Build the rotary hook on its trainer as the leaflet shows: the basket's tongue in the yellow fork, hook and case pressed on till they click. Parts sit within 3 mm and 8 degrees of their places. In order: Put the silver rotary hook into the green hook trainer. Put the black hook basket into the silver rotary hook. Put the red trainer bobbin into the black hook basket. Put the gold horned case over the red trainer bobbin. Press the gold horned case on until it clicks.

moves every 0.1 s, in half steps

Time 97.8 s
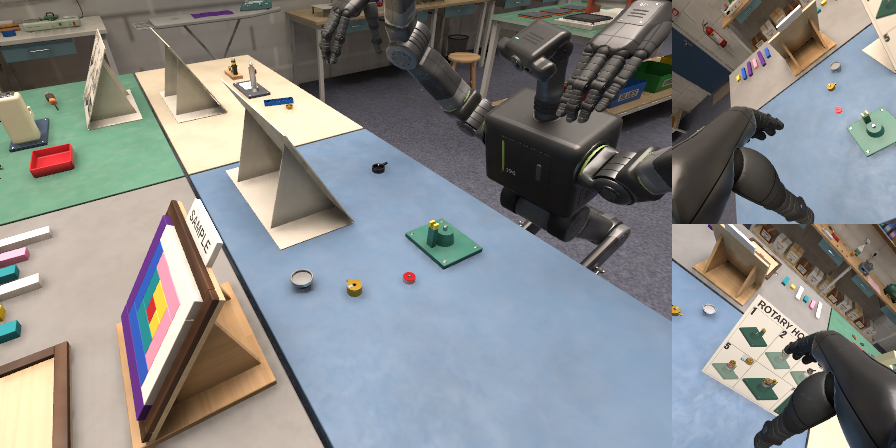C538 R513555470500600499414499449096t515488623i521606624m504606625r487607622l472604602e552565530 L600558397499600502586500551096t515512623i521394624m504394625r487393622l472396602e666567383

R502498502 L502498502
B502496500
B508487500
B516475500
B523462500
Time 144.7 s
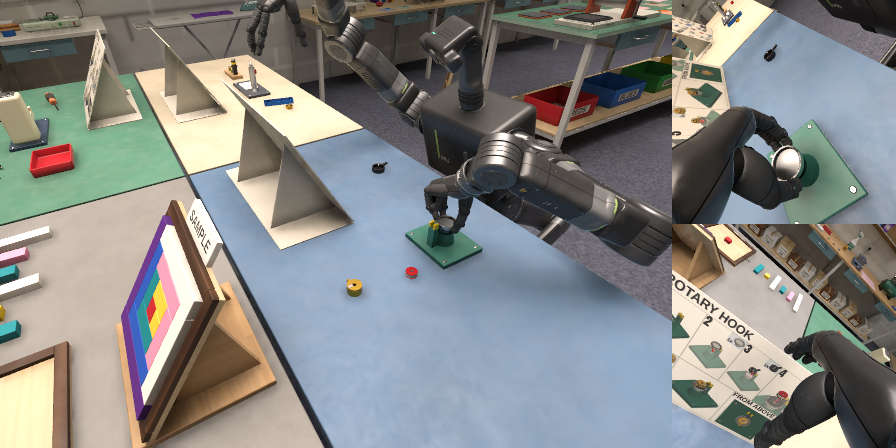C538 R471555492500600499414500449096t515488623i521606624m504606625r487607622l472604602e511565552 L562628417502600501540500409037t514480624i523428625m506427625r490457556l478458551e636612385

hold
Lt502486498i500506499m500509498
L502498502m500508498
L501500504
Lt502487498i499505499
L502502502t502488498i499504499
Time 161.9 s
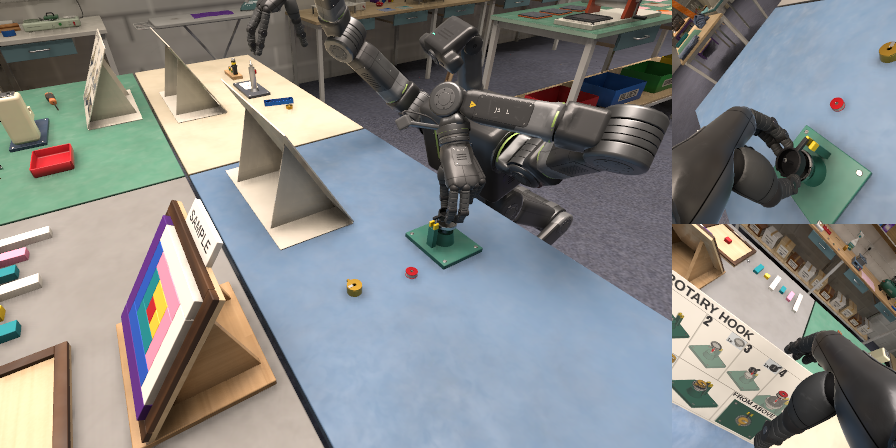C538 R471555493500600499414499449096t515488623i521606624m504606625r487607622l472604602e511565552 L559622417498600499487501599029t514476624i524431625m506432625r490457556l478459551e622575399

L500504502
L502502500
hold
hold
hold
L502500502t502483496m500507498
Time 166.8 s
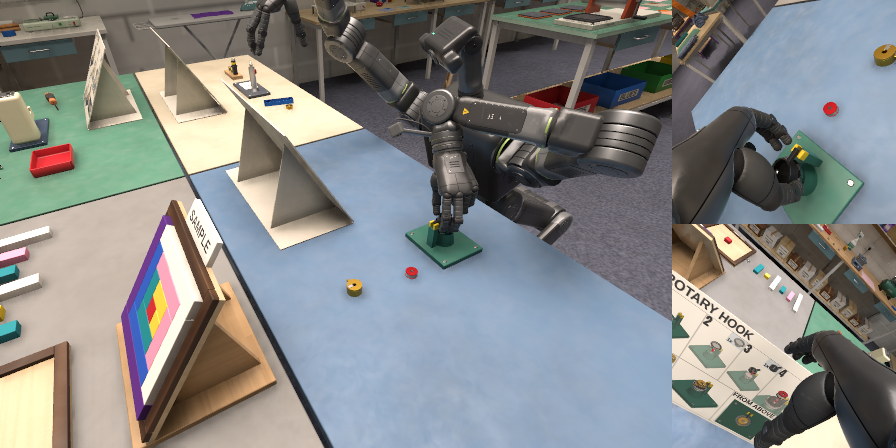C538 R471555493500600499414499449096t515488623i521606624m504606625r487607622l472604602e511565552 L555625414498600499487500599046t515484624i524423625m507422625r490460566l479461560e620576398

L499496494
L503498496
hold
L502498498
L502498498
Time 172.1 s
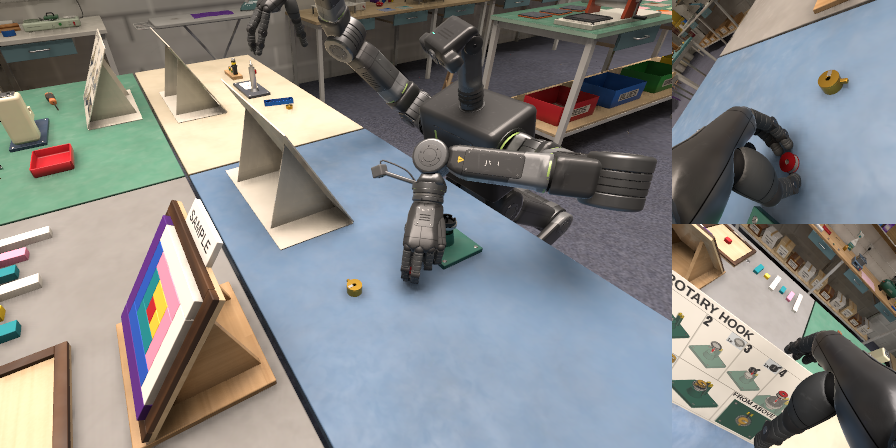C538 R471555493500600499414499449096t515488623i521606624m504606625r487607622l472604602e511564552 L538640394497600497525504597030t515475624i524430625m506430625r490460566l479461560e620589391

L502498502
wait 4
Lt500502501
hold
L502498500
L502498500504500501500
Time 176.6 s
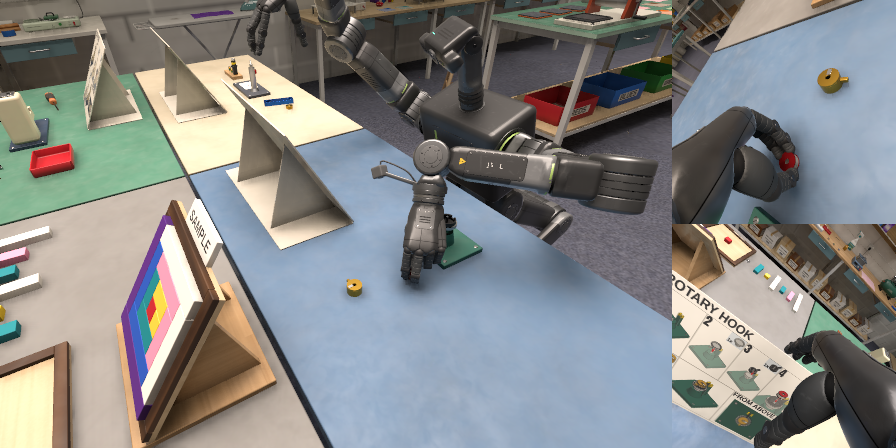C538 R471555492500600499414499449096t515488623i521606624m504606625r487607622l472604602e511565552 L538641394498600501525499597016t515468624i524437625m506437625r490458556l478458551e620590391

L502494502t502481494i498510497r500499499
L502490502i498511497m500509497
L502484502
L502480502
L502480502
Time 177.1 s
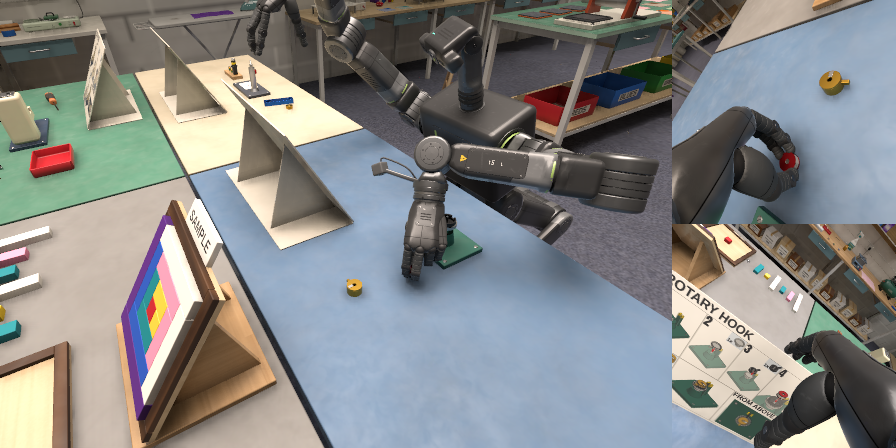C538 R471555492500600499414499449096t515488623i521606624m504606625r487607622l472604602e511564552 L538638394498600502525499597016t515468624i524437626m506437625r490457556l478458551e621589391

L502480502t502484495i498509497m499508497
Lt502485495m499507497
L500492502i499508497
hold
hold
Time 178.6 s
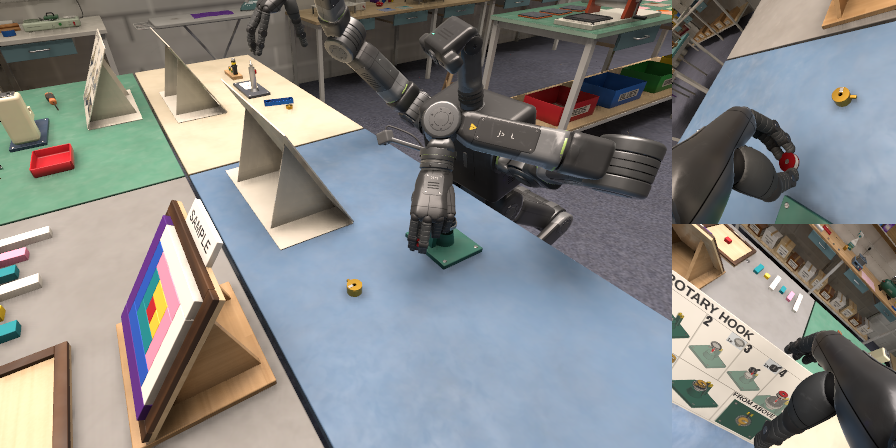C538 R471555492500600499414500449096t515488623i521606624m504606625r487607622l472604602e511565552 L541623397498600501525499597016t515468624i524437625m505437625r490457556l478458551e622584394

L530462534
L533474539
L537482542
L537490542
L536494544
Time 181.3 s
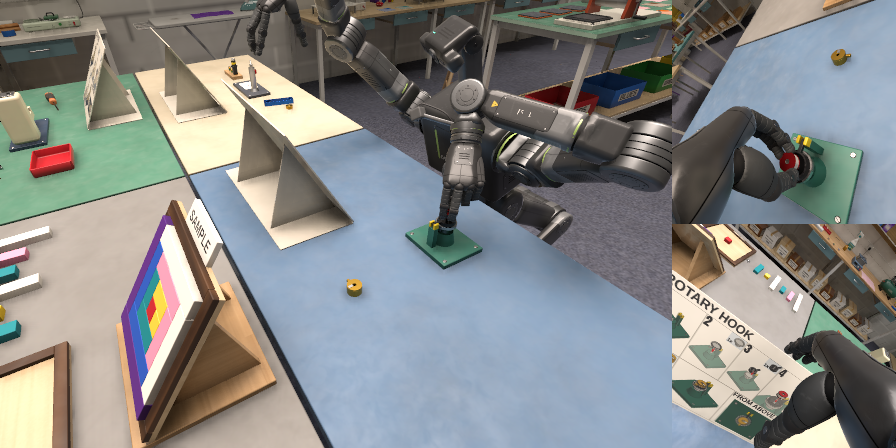C538 R471555492500600499414499449096t515488623i521606624m504606625r487607622l472604602e511564552 L559621417498600500525500597017t515469624i524437625m507437625r490457556l478458551e630580395

L502502502
L502502502
L502502502t502483494
hold
L500502500
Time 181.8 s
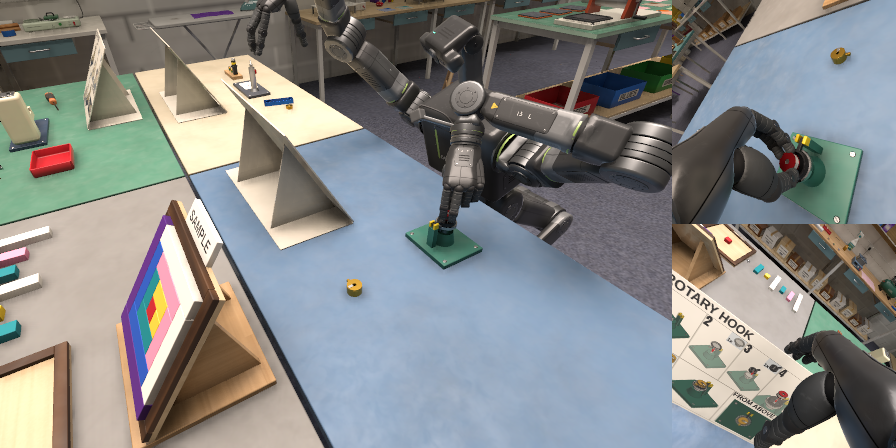C538 R471555492500600499414499449096t515488623i521606624m504606625r487607622l472604602e511564552 L559622417498600500525500597017t515469624i524437625m507437625r490457556l478458551e630581395

L500502500t502481494i498511497m499509496
Lt503480493
L502500502
L502500502
hold
L502500502t502481494
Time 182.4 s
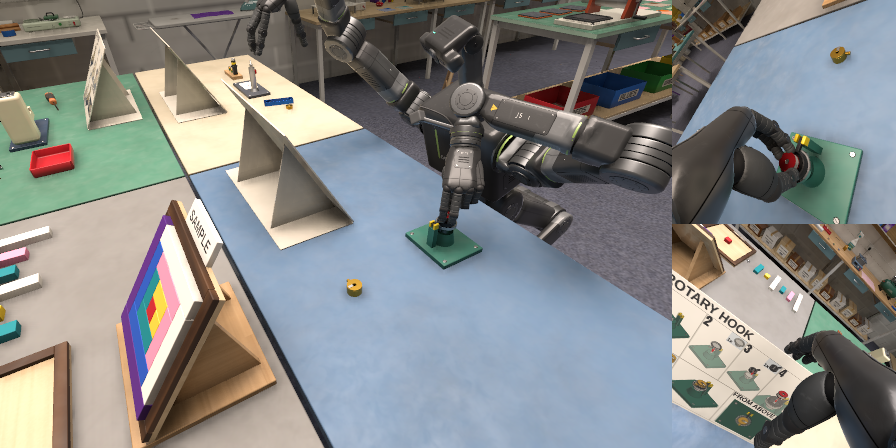C538 R471555493500600499414499449096t515488623i521606624m504606625r487607622l472604602e511564552 L559623417498600500525500597016t515468624i523437626m506437625r490457556l478458551e630581395

hold
hold
L502498502t502482494i499510496m500508497
hold
hold
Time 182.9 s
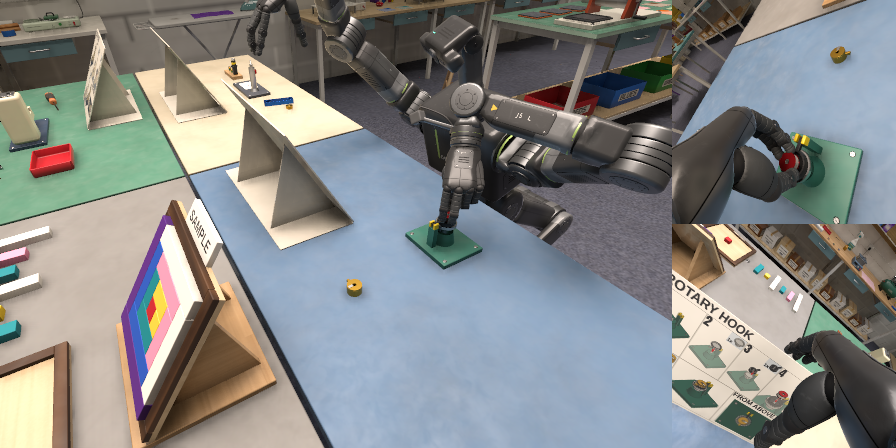C538 R471555492500600499414500449096t515488623i521606624m504606625r487607622l472604602e511564552 L559623417498600500525500597016t515469624i524438625m506437625r490457556l478458551e630581395

hold
hold
hold
Lt501491498i499505499m500504499
Lt501500500i500501500m500501500
L501496504t500501500i500499500m500499500
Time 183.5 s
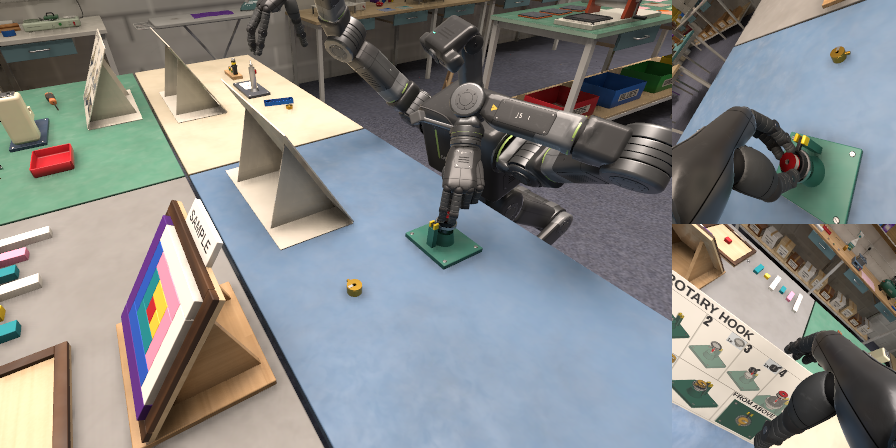C538 R471555492500600499414499449096t515488623i521606624m504606625r487607622l472604602e511564552 L559623417498600500525500597019t515470624i524437625m506437625r490457556l478458551e630581395

Lt500499500
hold
Li500501500m500501500
Lt500498499
Lt500501499i500499499m500499499
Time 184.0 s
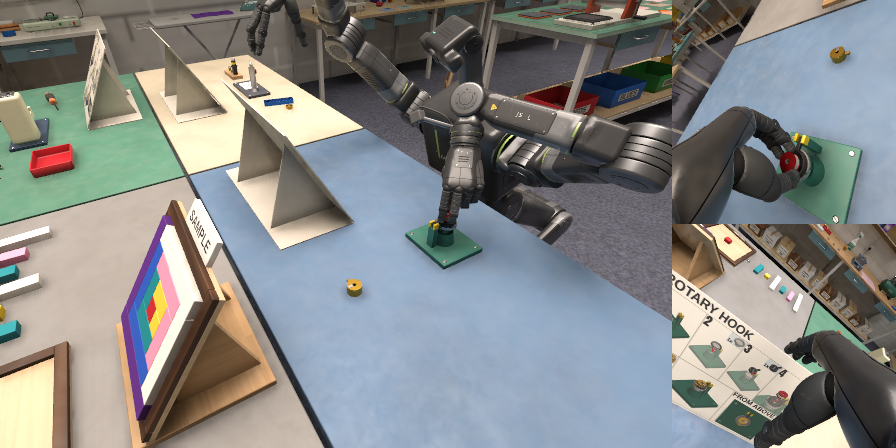C538 R471555492500600499414499449096t515488623i521606624m504606625r487607622l472604602e511564552 L559623417498600500525500597020t515470624i525436625m506435625r490457556l478458551e630581395

Lt500504499i500496499m500495499
Lt500505499i500495499
Lt500504500i500497500m500497500r500501501l500501501
Li499499501m500499501r500501502l500500503
Lt500501501i499499501r500500505l500501503
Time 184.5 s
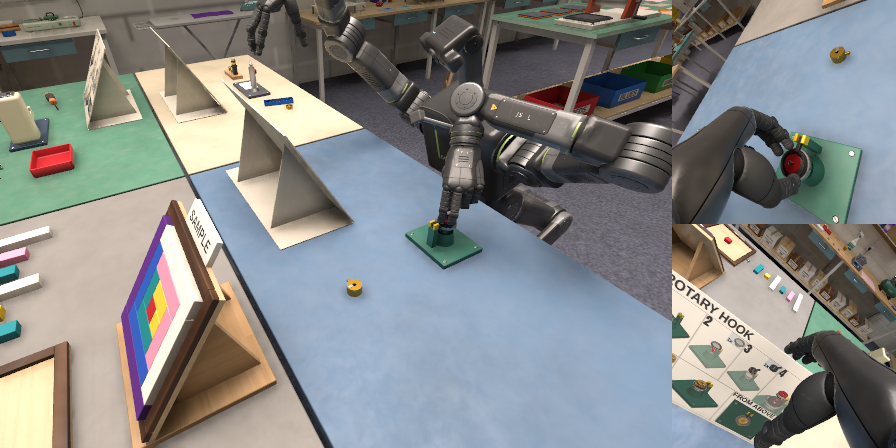C538 R471555492500600499414499449096t515488623i521606624m504606625r487607622l472604602e511564552 L559623417498600500525500597030t515476624i524431625m506431625r490458557l478459553e630581395

Lr500501504l501503504
Lr500502506l501502505
Lr500501505l500500503
Lr500501504l500499503
L500494500t500506500i500494500m500494500r500500502
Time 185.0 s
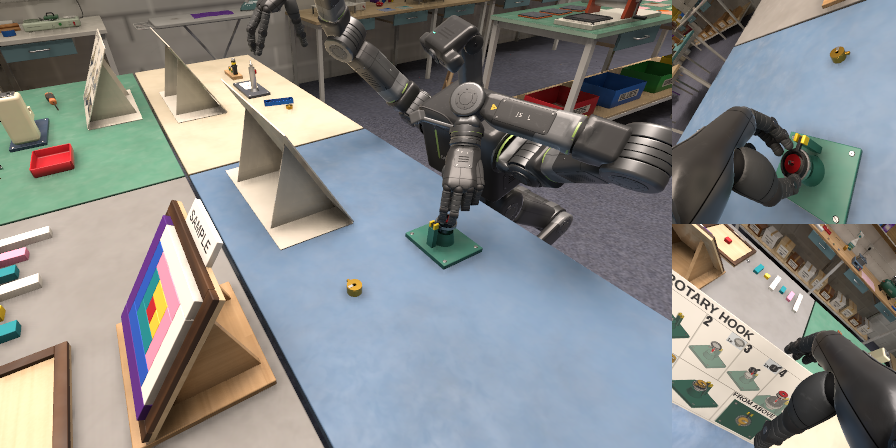C538 R471555492500600499414499449096t515488623i521606624m504606625r487607622l472604602e511564552 L559623417498600500525500597030t515476624i524431625m506430625r490460565l478460558e630581395

L496484499
L489476494500502500500r500500501l501501501
L478470486500504500500
L464474477500512500500
L447478467500520500500
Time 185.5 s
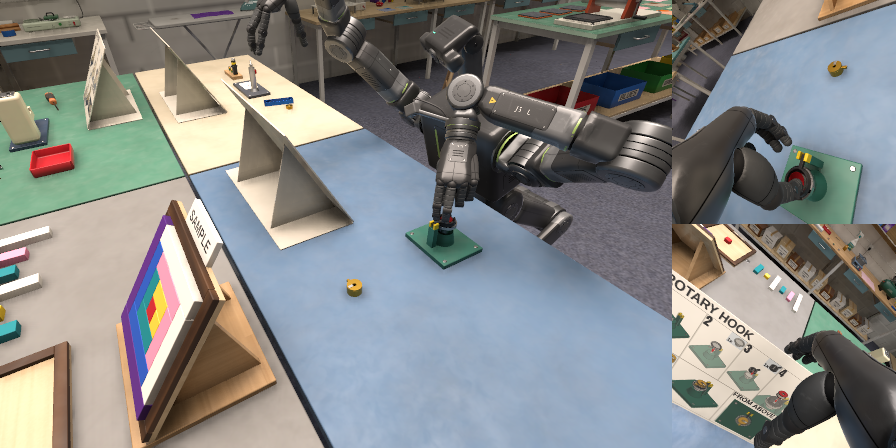C538 R471555493500600499414499449096t515488623i521606624m504606625r487607622l472604602e511564552 L553617414498600501530500595042t515482624i524425625m506425625r490460566l479461560e628580395

L440484462498526500500
L437488459498528502500e485508495
L437494459498530502500
L439498459500530502500
L439504459500530502500
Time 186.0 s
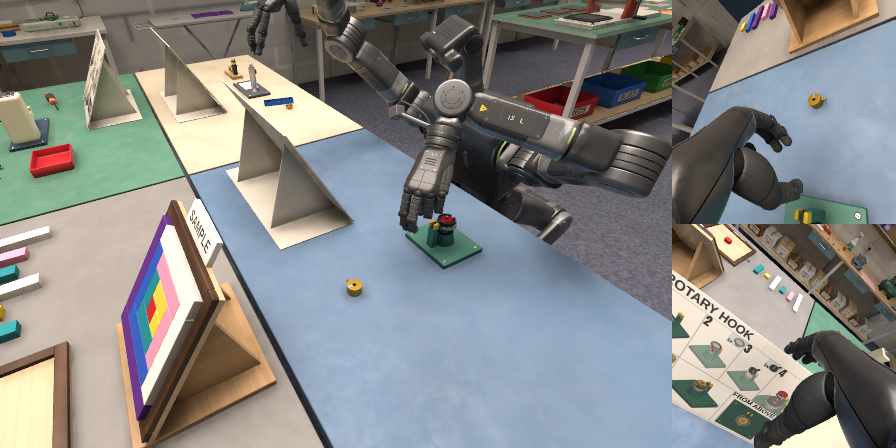C538 R471555493500600499414499449096t515488623i521606624m504606625r487607622l472604602e511564552 L538616403499600501552500586042t515482624i524425625m506425625r490460566l479461560e624583394

L437508459500530502500
L435512459498530502500e474514495
L436514461498530502500
L438518461500530502500
L443522460500528502500
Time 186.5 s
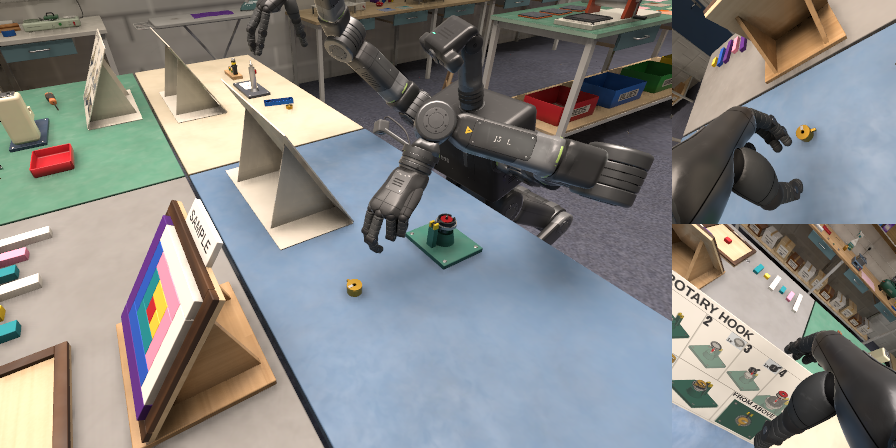C538 R471555493500600499414499449096t515488623i521606624m504606625r487607622l472604602e511564552 L522620393499600501572500570042t515482624i524425625m506425625r490460566l479461560e617587393

L443528460500530502500
L446534463498530502500
L453536468500526502500e472520497
L462536474500522502500
L474532485500514502500
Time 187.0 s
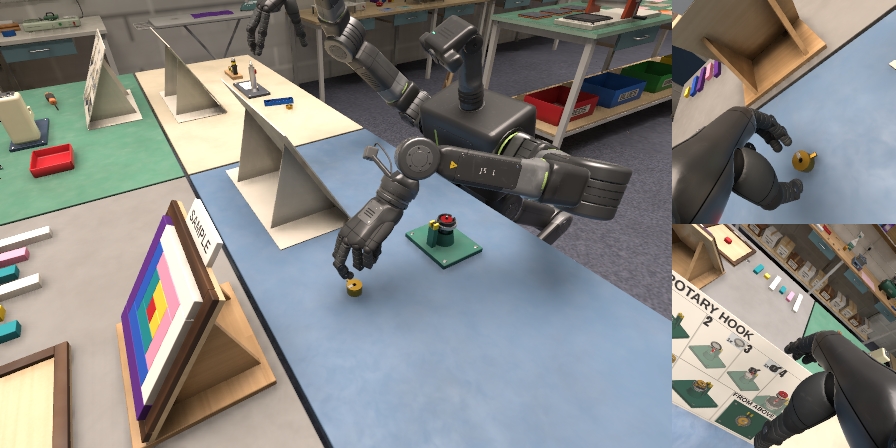C538 R471555492500600499414499449096t515488623i521606624m504606625r487607622l472604602e511564552 L511629385499600501585500552042t515482624i524425625m506425625r490460566l479461560e611592391

L485530491
L493518496
hold
hold
hold
L502502502
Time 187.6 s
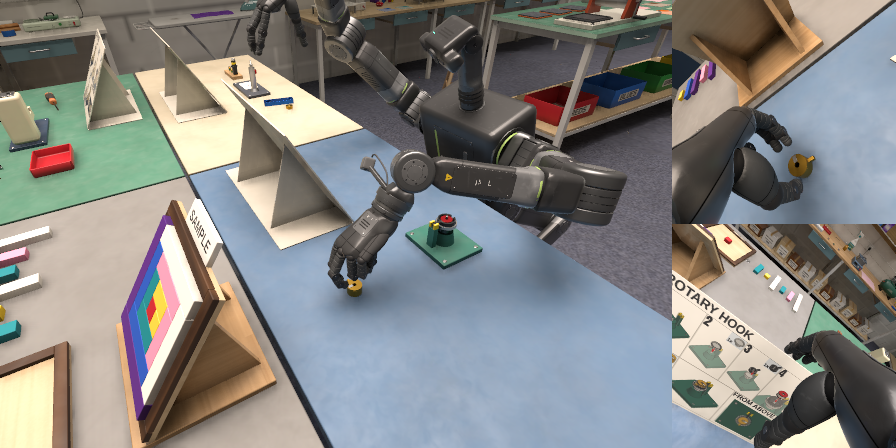C538 R471555492500600499414499449096t515488623i521606624m504606625r487607622l472604602e511564552 L509632384499600501586501551042t515482624i524425625m506425625r490460566l479461560e609594391

L500506502
L500514502
L500516502
L502520502
L502518502
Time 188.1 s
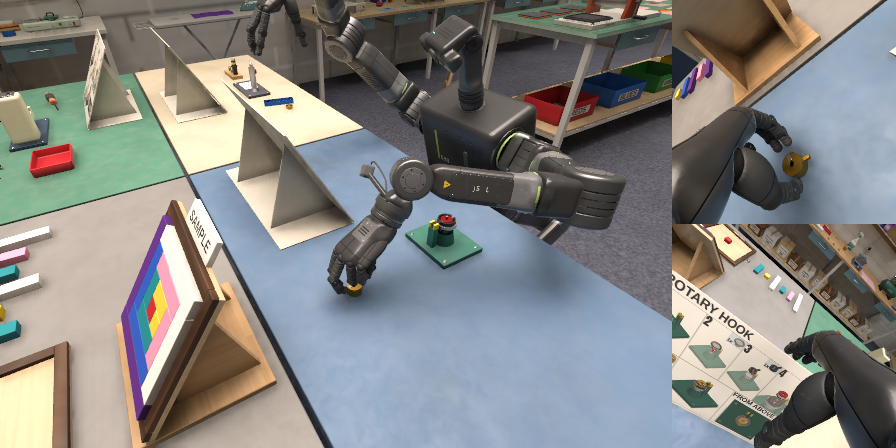C538 R471555492500600499414499449096t515488623i521606624m504606625r487607622l472604602e511564552 L509637384499600501586501551042t515482624i524425625m506425625r490460566l479461560e609596390

L502514502
L500510502
hold
hold
hold
L504496503t500497500i500502500m500503500
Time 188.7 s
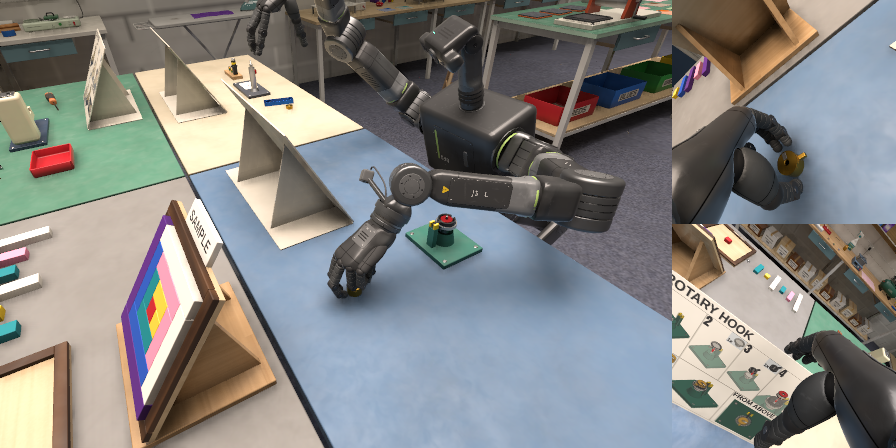C538 R471555492500600499414499449096t515488623i521606624m504606625r487607622l472604602e511564552 L509639384499600501586501552042t515482624i524425625m506425625r490460566l479461560e609597390

Lt500491500i500508500m500508500
Lt500497500i500503500m500503500
Lt501488498i500505499m500505498r500500499l500499499
Lt500499500i500502500m500502500r500499500l500499500
Lt500497500i500504500m500504500
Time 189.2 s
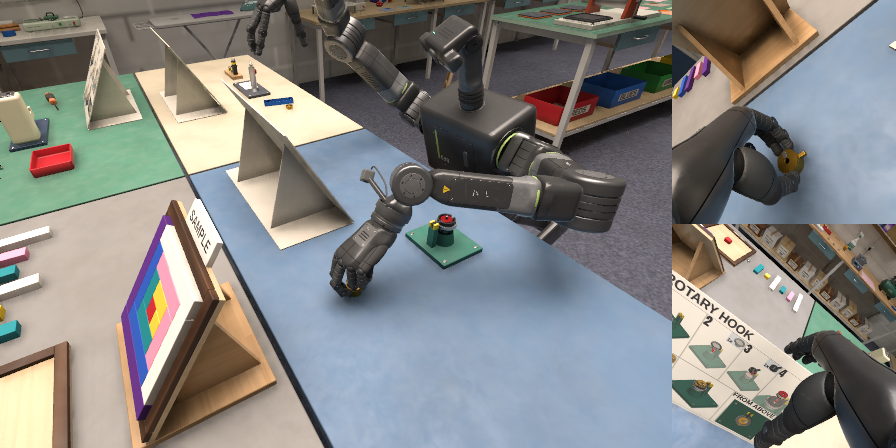C538 R471555492500600499414499449096t515488623i521606624m504606625r487607622l472604602e511564552 L509639384499600501586501551027t515473624i524431625m506431625r490460566l479460559e610597390

Lt500504501m500498501
Lt500500501m500501500
Lt502483495i499507498m500508497r500500498l500500498
Lt503470489i498513496m500515494r500500497
Lt502478492i499511497m500511496r500500497l501500497
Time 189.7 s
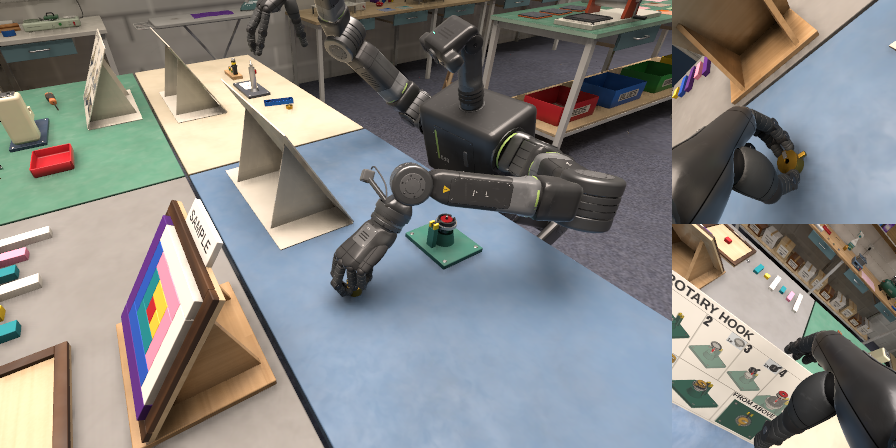C538 R471555492500600499414499449096t515488623i521606624m504606625r487607622l472604602e511564552 L509639384499600501586501552022t516471624i524434625m506433625r490459565l478460558e610597390

Lt501478493i498512497m500512496r500500497
Lt501480493m499511496r500500497l501499498
Lt501481494i498511497r500500497l500500498
Lt501483495i499509497m500509497r500500497l500500498
Lt501485495m501508497l500500498
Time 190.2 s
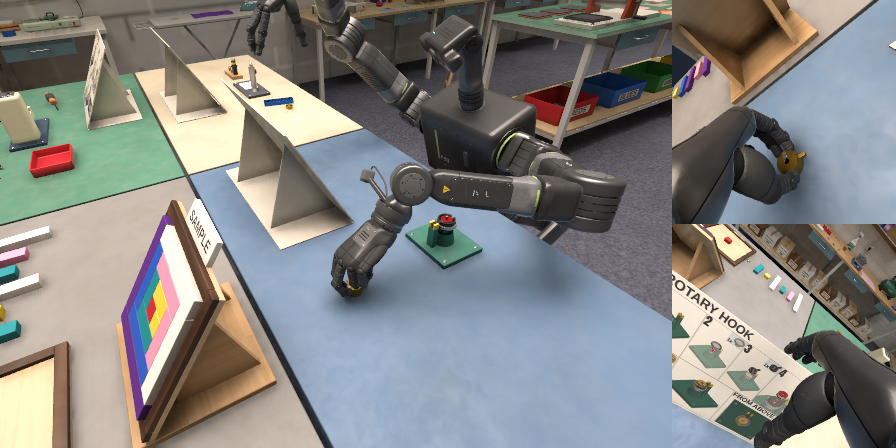C538 R471555492500600499414499449096t515488623i521606624m504606625r487607622l472604602e511564552 L509639384499600501586501551022t515471624i524434625m505434625r490459560l479460555e610597390

Lt501486496i499508498m501507498r500499497l500499498
L502494502t501487496i499507498l500499498
L502486502t501486496r500499498l500499498
L504476503500504500500r499499498l500499498
L507466505500512500500
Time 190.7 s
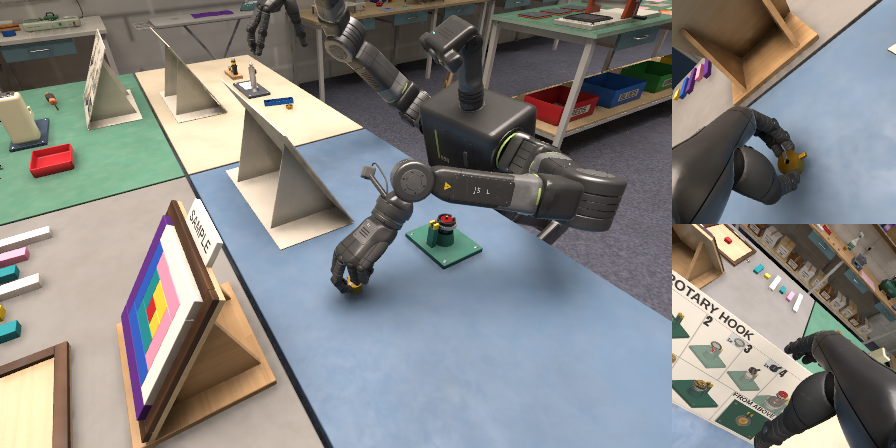C538 R471555492500600499414499449096t515488623i521606624m504606625r487607622l472604602e511564552 L509636384499600501587500550022t515472624i524434625m507433625r490458556l478458551e610597390

L514460511500520500500
L519456516500530500500
L527456520500536500500e521494498
L532456523500538500500e527496497
L536462525500538500500e525498497
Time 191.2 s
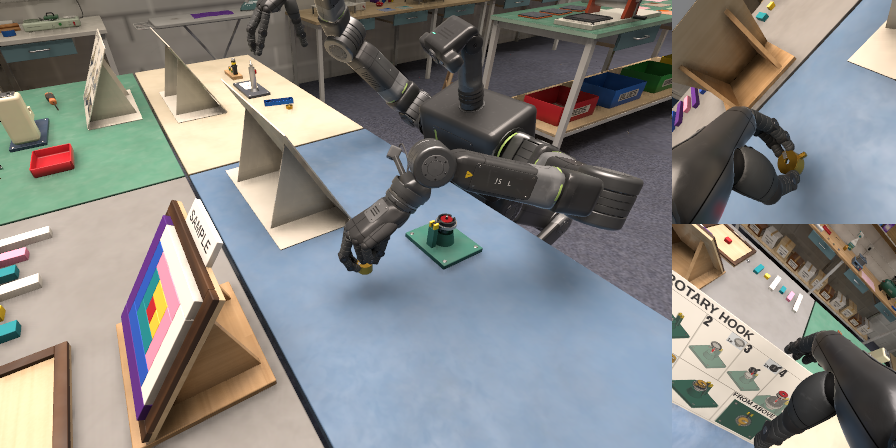C538 R471555492500600499414499449096t515488623i521606624m504606625r487607622l472604602e511564552 L516626388499600501597501525022t515472624i524434625m507433625r490458556l478458551e615595389

L537466530500540500500
L539470530500538500500
L541474529500538500500
L543476529500538500500t502485496i498508498m499508497r500499500
L545480531500538498500t502484496m499509497
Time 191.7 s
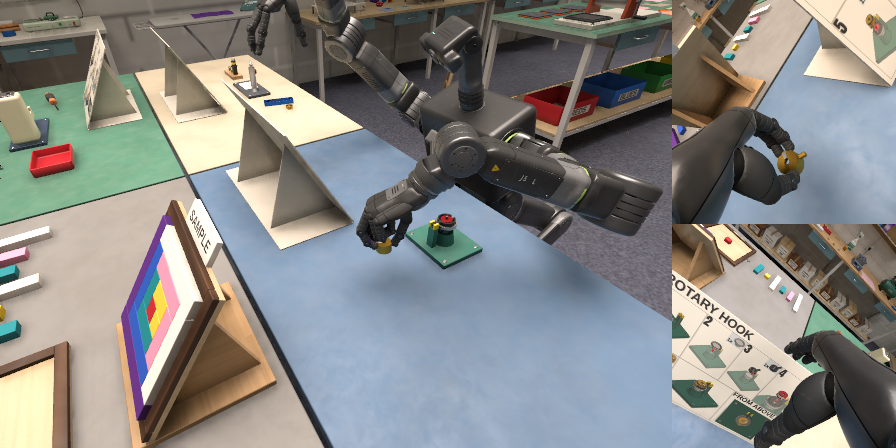C538 R471555492500600499414499449096t515488623i521606624m504606625r487607622l472604602e511564552 L526620395499600501600501493022t515472624i524434625m506434625r490458556l478458551e622597388

L544482533500538498500t502483495i498509497m499509496
L546484534500538498500t502480494i499510497m500510496
L546484534500538500500t501479493i499511497e521506498
L544486533500538500500e518502500
L544486533500538500500
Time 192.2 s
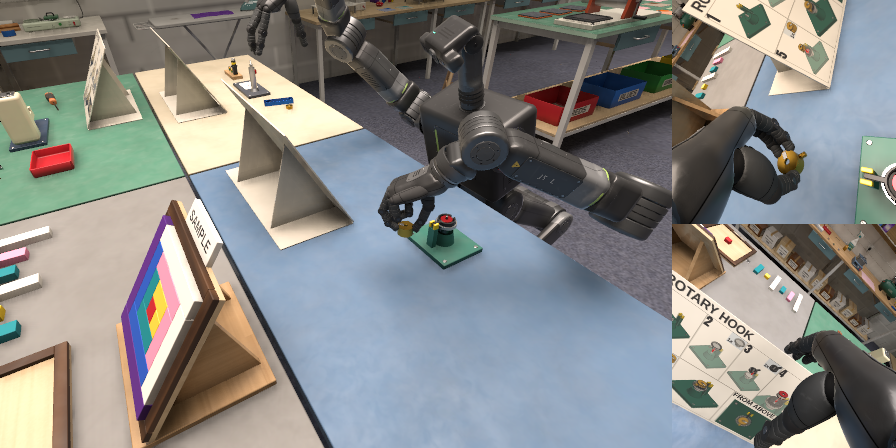C538 R471555492500600499414499449096t515488623i521606624m504606625r487607622l472604602e511564552 L537617402500600501592500461022t515471624i524435625m506434624r490457556l478458551e628599387

L545490531500538498500
L547492532500538498500
L547496532500540498500t502480494i498510497
L547498532500538498500t501484495i498508497m500507497
L547498532500538498500t501482495i498509497m500508497
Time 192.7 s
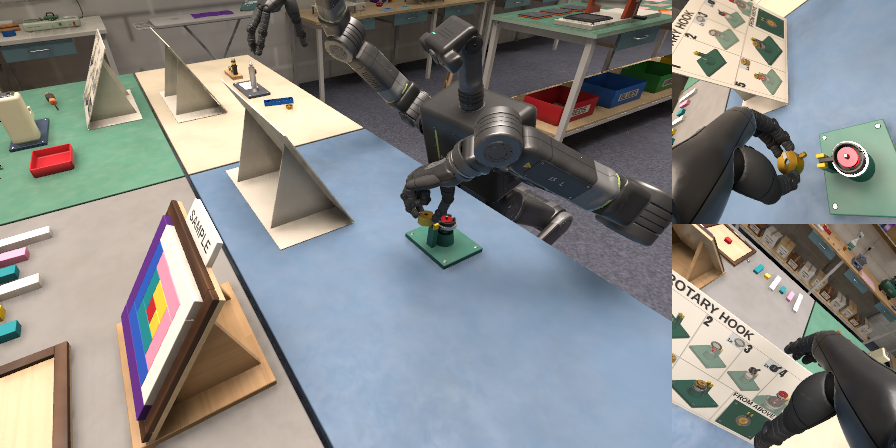C538 R471555492500600499414499449096t515488623i521606624m504606625r487607622l472604602e511564552 L548616409501600500575500434022t515472624i524435625m506434625r490457556l478458551e632602387

L549498532500538500500t501485496i498508498m500507498
L549500532500538500500t501483495m500508497e514504501
L545502529500536498500t502480493i499510497m500509496
L538502526500532498500t501480494i499510497
L529502520500522498500t501481494m500509497
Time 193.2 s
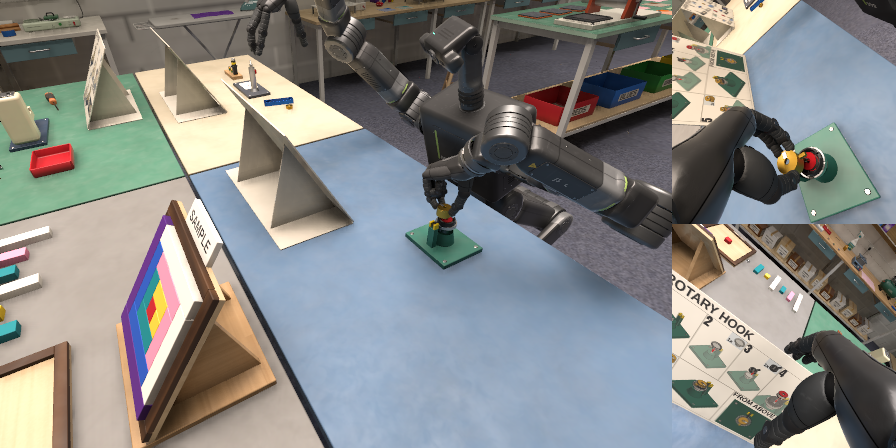C538 R471555492500600499414499449096t515488623i521606624m504606625r487607622l472604602e511565552 L559617415501600500552499414022t515471624i524435625m506434624r490457556l478458551e635603387

L521502516500512500500
L514500511
hold
L501498504500500498500
hold
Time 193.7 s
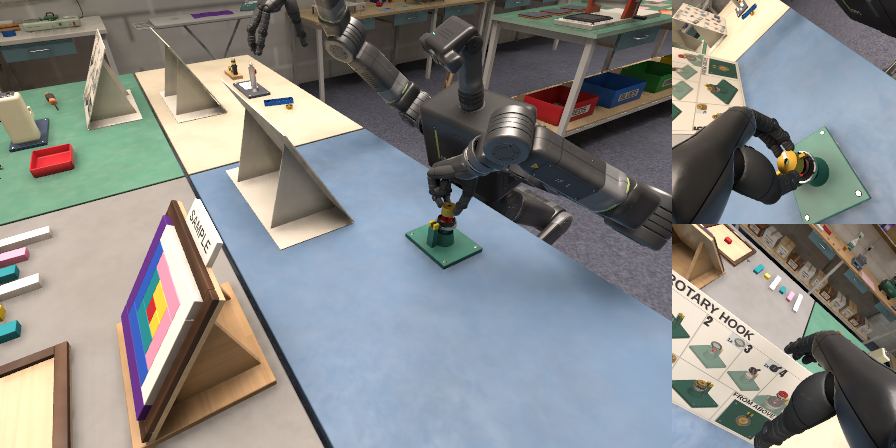C538 R471555492500600499414499449096t515488623i521606624m504606625r487607622l472604602e511565552 L562617417502600500549499413022t515471624i524435625m506434625r490457556l478458551e637604387

hold
L502502502504498501500
L500506502508496502500
L500510502508496502500t502482495
L500510502
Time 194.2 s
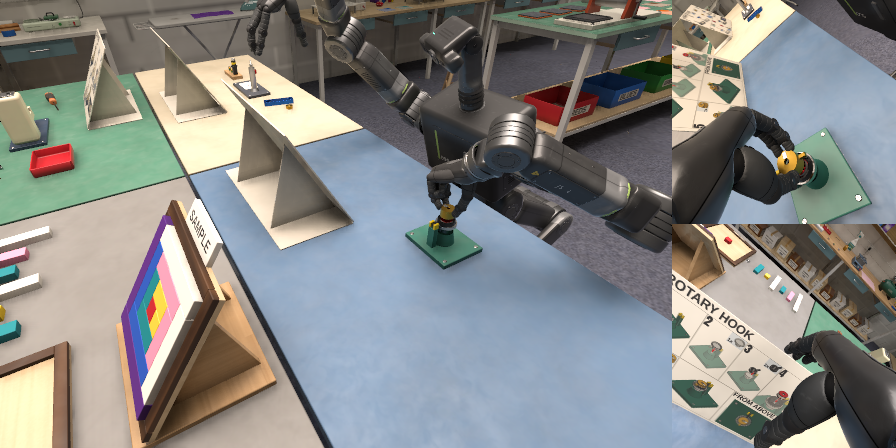C538 R471555492500600499414499449096t515488623i521606624m504606625r487607622l472604602e511565552 L561619417501600505551503414022t515472624i524435625m506434625r490457556l478458551e638606387

L501508504
L501506504
hold
hold
hold
Lt502483495i498509497m500508497
